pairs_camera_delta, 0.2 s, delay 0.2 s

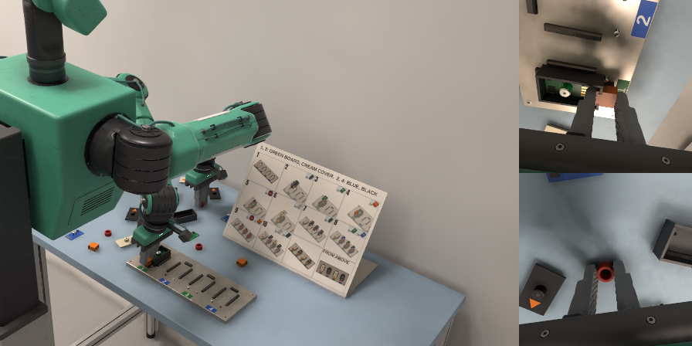R -184 91 2055, -9 86 50, -60 35 -72, 19. L -300 227 1746, -26 77 59, -58 36 -73, 21. Base. Camera 1126, 8 -87 -49

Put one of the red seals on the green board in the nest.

R: position x=+0 y=+0 z=+0 rotation rx=+0.1 ry=+0.0 rz=+0.0 grip=-1 | L: position x=+0 y=+2 z=+1 grip=+15 | base forward=+0 left=+0 turn_left=+0.0
